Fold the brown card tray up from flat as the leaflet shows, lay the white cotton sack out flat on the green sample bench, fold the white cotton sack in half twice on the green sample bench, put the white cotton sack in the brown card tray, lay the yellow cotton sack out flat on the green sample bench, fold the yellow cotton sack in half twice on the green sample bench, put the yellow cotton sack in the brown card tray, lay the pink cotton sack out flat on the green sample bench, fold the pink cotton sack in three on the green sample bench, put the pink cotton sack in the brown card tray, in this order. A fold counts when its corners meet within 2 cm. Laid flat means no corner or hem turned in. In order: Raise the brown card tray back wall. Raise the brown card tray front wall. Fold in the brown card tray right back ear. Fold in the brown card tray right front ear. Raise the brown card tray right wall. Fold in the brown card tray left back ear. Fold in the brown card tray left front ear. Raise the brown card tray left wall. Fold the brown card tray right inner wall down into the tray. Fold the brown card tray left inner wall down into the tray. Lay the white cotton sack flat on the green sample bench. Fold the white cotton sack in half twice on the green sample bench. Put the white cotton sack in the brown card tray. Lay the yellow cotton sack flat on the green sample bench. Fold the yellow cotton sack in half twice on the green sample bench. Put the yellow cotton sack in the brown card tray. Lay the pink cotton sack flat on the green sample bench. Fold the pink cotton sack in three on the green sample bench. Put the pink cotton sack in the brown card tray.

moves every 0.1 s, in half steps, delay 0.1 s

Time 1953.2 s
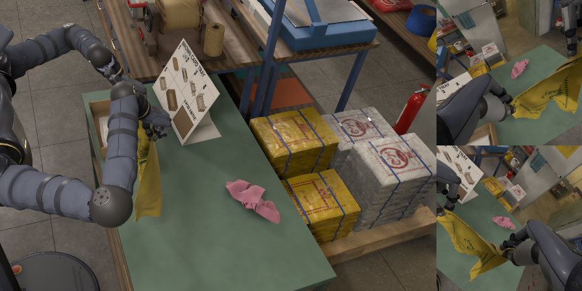C545 R474736490493600496584508554000t515541625i527549625m505548624r490543556l478542551e461700398 L456748528502596471404494472000t513461625i518450625m506450626r489457556l478459551e391731602

R477500478499504503500e490494480 L482444505534514514500
R481498480499504503500 L486454503528512511500
R488500486499504503500 L490468503520508508500e514452484
R495500491 L495484503512504505500e504466494
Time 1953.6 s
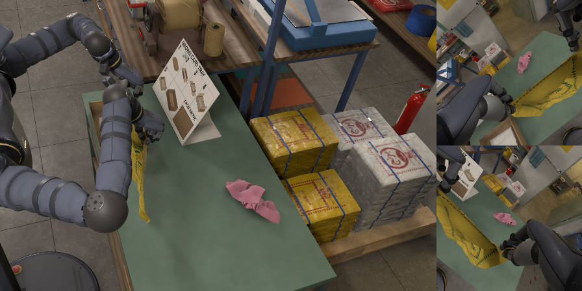C545 R470736485491600497585509552000t515541625i527549625m505548624r490543556l478542551e459699394 L452738530492599493402491480000t513461625i518450625m506450626r489457556l478459551e399717597

Le500490500
L500500504
hold
hold
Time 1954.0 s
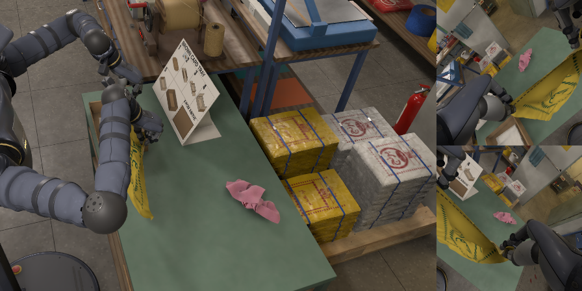C545 R469736485490599497585510551000t515541625i527549625m505548624r490543556l478542551e459699393 L452736530490599497402490481000t514461625i518450625m506451625r489457556l478459551e400713596

hold
hold
hold
hold
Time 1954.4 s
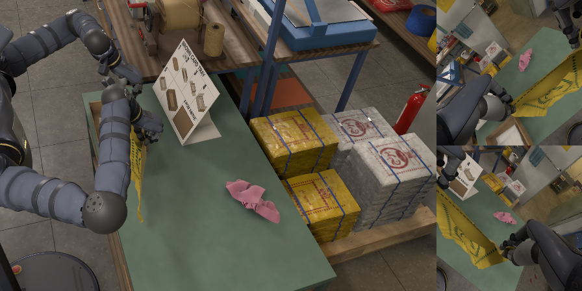C545 R469736485490599497585510551000t515541625i527549625m505548624r490543556l478542551e459699393 L452736530490599497402490481000t514461625i518450625m506451625r489457556l478459551e400713596

hold
hold
hold
hold
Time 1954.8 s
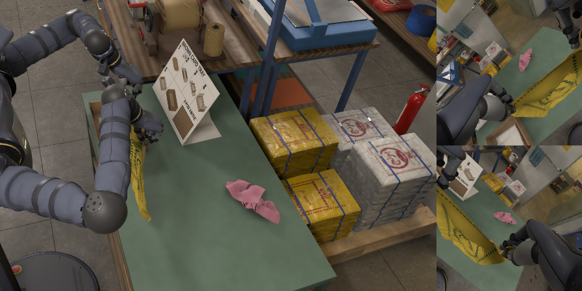C545 R469736485490599497585510551000t515541625i527549625m505548624r490543556l478542551e459699393 L452736530490599497402490481000t514461625i518450625m506451625r489457556l478459551e400713596

hold
hold
hold
hold
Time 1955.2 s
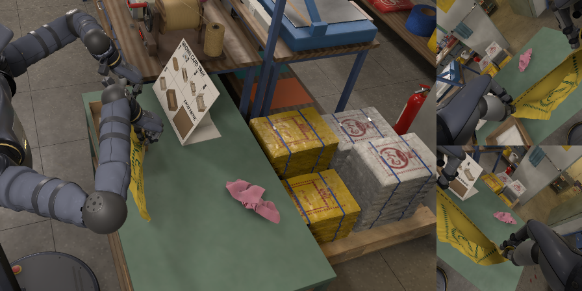C545 R469736485490599497585510551000t515541625i527549625m505548624r490543556l478542551e459699394 L452736530490599497402490481000t514461625i518450625m506451625r489457556l478459551e400713596

hold
hold
hold
hold
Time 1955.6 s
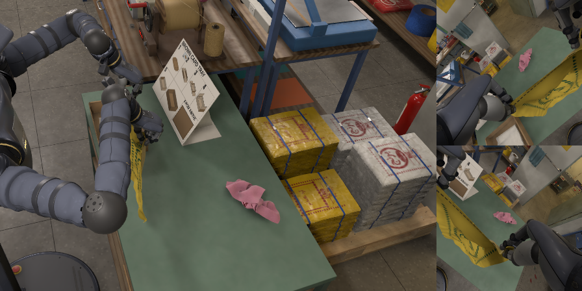C545 R469736485490599497585510551000t515541625i527549625m505548624r490543556l478542551e459699394 L452736530490599497402490481000t514461625i518450625m506451625r489457556l478459551e400713596

hold
hold
hold
hold
